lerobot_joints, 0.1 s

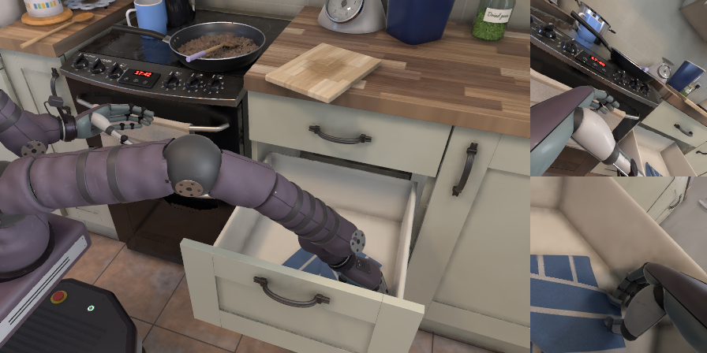R joints 72 52 6 65 118 -12 -125, 363 -816 498, 0 0 -100, 30 -95 0, 32, tips 15 18 140, 21 65 140, 4 65 140, -12 64 136, -28 67 121. L joints -84 46 -23 135 30 -54 74, 414 -236 823, 25 -91 -33, -96 -27 -1, 114, tips 15 24 137, 21 -109 141, 4 -109 140, -13 -110 136, -28 -111 118. Torso joints 327. Camera -300 -817 1391, 72 26 -64, 34 -94 0
{"right_j1.pos": 71.9, "right_j2.pos": 52.1, "right_j3.pos": 6.5, "right_j4.pos": 65.3, "right_j5.pos": 118.3, "right_j6.pos": -12.2, "right_j7.pos": -125.2, "right_grip.pos": 28, "right_thumb_x.pos": 14.9, "right_thumb_y.pos": 18.4, "right_thumb_z.pos": 140.0, "right_index_x.pos": 21.2, "right_index_y.pos": 65.5, "right_index_z.pos": 140.4, "right_middle_x.pos": 4.1, "right_middle_y.pos": 65.2, "right_middle_z.pos": 140.1, "right_ring_x.pos": -12.4, "right_ring_y.pos": 63.8, "right_ring_z.pos": 135.8, "right_little_x.pos": -27.7, "right_little_y.pos": 67.5, "right_little_z.pos": 120.9, "left_j1.pos": -83.9, "left_j2.pos": 46.0, "left_j3.pos": -23.1, "left_j4.pos": 134.8, "left_j5.pos": 30.5, "left_j6.pos": -53.5, "left_j7.pos": 74.2, "left_grip.pos": 100, "left_thumb_x.pos": 15.1, "left_thumb_y.pos": 24.4, "left_thumb_z.pos": 137.4, "left_index_x.pos": 21.0, "left_index_y.pos": -109.3, "left_index_z.pos": 140.6, "left_middle_x.pos": 4.0, "left_middle_y.pos": -109.4, "left_middle_z.pos": 140.5, "left_ring_x.pos": -12.5, "left_ring_y.pos": -110.0, "left_ring_z.pos": 135.9, "left_little_x.pos": -28.0, "left_little_y.pos": -111.1, "left_little_z.pos": 118.1, "t1.pos": 327.5}

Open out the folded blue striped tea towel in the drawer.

{"right_j1.pos": 71.9, "right_j2.pos": 51.8, "right_j3.pos": 6.6, "right_j4.pos": 65.6, "right_j5.pos": 118.3, "right_j6.pos": -12.3, "right_j7.pos": -125.2, "right_grip.pos": 27, "right_thumb_x.pos": 15.1, "right_thumb_y.pos": 19.3, "right_thumb_z.pos": 140.3, "right_index_x.pos": 21.2, "right_index_y.pos": 64.3, "right_index_z.pos": 141.1, "right_middle_x.pos": 3.9, "right_middle_y.pos": 64.5, "right_middle_z.pos": 140.6, "right_ring_x.pos": -12.7, "right_ring_y.pos": 64.7, "right_ring_z.pos": 135.9, "right_little_x.pos": -28.0, "right_little_y.pos": 68.1, "right_little_z.pos": 120.8, "left_j1.pos": -84.0, "left_j2.pos": 46.0, "left_j3.pos": -23.1, "left_j4.pos": 134.8, "left_j5.pos": 30.5, "left_j6.pos": -53.6, "left_j7.pos": 74.2, "left_grip.pos": 100, "left_thumb_x.pos": 15.1, "left_thumb_y.pos": 24.4, "left_thumb_z.pos": 137.4, "left_index_x.pos": 21.1, "left_index_y.pos": -109.3, "left_index_z.pos": 140.6, "left_middle_x.pos": 4.0, "left_middle_y.pos": -109.3, "left_middle_z.pos": 140.5, "left_ring_x.pos": -12.5, "left_ring_y.pos": -110.0, "left_ring_z.pos": 135.9, "left_little_x.pos": -28.0, "left_little_y.pos": -111.1, "left_little_z.pos": 118.1, "t1.pos": 327.5}
